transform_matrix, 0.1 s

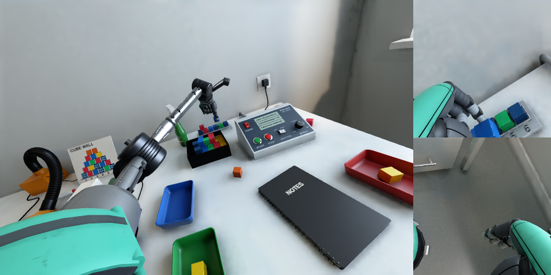R 168 -340 517, -33 0 -94, 94 0 -33, 96, tips 15 -12 123, 21 106 124, 4 106 125, -13 107 122, -28 104 102. L 698 593 841, 14 0 -99, -55 -83 -8, 11, tips 15 -29 124, 16 -64 125, 6 -45 63, -10 -42 56, -22 -42 51. Base. Head 48 15. Camera 231 69 1122, 51 72 -48, 69 -67 -27
right matrix: -0.001 0.943 -0.333 0.168 1.000 0.003 0.003 -0.340 0.004 -0.333 -0.943 0.517; gripper: 0.096; thumb: 0.015 -0.012 0.123; index: 0.021 0.106 0.124; middle: 0.004 0.106 0.125; ring: -0.013 0.107 0.122; little: -0.028 0.104 0.102
left matrix: 0.821 -0.553 0.140 0.698 -0.558 -0.830 -0.004 0.593 0.119 -0.075 -0.990 0.841; gripper: 0.011; thumb: 0.015 -0.029 0.124; index: 0.016 -0.064 0.125; middle: 0.006 -0.045 0.063; ring: -0.010 -0.042 0.056; little: -0.022 -0.042 0.051
base: 0.000 0.000 0.000
head: 0.836 0.261

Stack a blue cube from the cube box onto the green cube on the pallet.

right matrix: -0.002 0.943 -0.333 0.168 1.000 0.003 0.004 -0.340 0.004 -0.333 -0.943 0.517
left matrix: 0.822 -0.550 0.149 0.716 -0.557 -0.830 0.007 0.615 0.120 -0.089 -0.989 0.840; gripper: 0.000; thumb: 0.016 -0.042 0.121; index: 0.017 -0.052 0.121; middle: 0.006 -0.046 0.063; little: -0.021 -0.041 0.051
head: 0.835 0.264
